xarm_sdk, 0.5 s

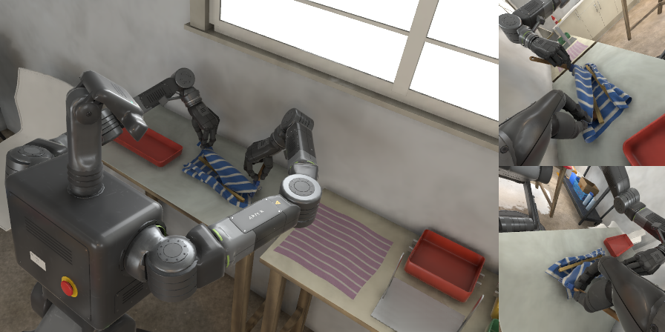R 580 -80 853, 7 -2 -100, -52 85 -6, 5, tips 15 34 124, 21 52 124, 7 56 125, -10 43 56, -22 41 51. L 619 167 835, 0 -6 -100, 10 99 -6, 0, tips 13 -45 124, 25 -51 126, 7 -55 127, -10 -43 56, -22 -42 51. Base. Camera -319 -608 1757, 65 41 -64, 58 -81 7
right.set_servo_cartesian([580.2, -79.6, 853.2, -176.8, 2.5, -148.7])
right.set_gripper_position(40)
right.move_thumb(14.9, 34.4, 124.3)
right.move_index(21.0, 52.3, 124.1)
right.move_middle(7.0, 55.5, 125.4)
right.move_ring(-10.4, 43.3, 55.6)
right.move_little(-21.7, 41.5, 50.7)
left.set_servo_cartesian([618.9, 167.0, 834.8, -176.6, 0.4, 174.4])
left.set_gripper_position(0)
left.move_thumb(13.2, -44.7, 124.0)
left.move_index(24.7, -50.9, 125.9)
left.move_middle(7.2, -54.5, 127.2)
left.move_ring(-9.7, -42.5, 56.0)
left.move_little(-21.8, -41.9, 50.9)
base.move(0.0, 0.0, 0.0)

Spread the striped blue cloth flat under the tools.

right.set_servo_cartesian([582.9, -82.4, 856.8, -173.5, 1.5, -152.2])
right.set_gripper_position(0)
right.move_thumb(18.8, 73.8, 103.3)
right.move_index(19.6, 35.7, 116.0)
right.move_middle(4.6, 37.4, 115.7)
right.move_ring(-10.7, 43.6, 55.3)
right.move_little(-21.2, 41.4, 50.7)
left.set_servo_cartesian([619.7, 167.1, 834.3, -176.6, 0.3, 174.4])
left.move_thumb(20.4, -83.2, 100.7)
left.move_index(16.8, -28.1, 114.3)
left.move_middle(3.5, -30.2, 112.2)
left.move_ring(-9.9, -42.3, 55.9)
left.move_little(-21.5, -41.9, 50.8)
